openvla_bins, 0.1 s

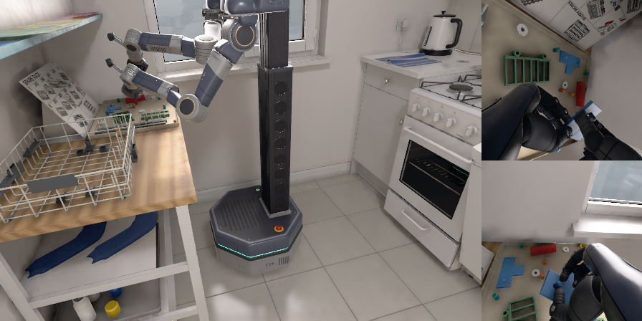R -510 -387 1371, -42 74 53, 14 -52 84, 5, tips 18 30 107, 19 57 107, 6 45 63, -10 42 56, -22 42 51. L -485 -357 1358, 8 -48 88, 61 -67 -42, 0, tips 16 -38 124, 23 -54 125, 4 -52 125, -13 -50 122, -27 -50 110. Base. Camera 1328, -6 -86 -50

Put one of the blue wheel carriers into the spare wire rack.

128 128 128 128 128 128 19 128 130 128 128 128 128 128 127 130 128 127 129 128 129 127 128 128 128 128 128 128 0 128 128 128 128 128 128 128 128 128 128 128 128 128 128 128 128 128 128
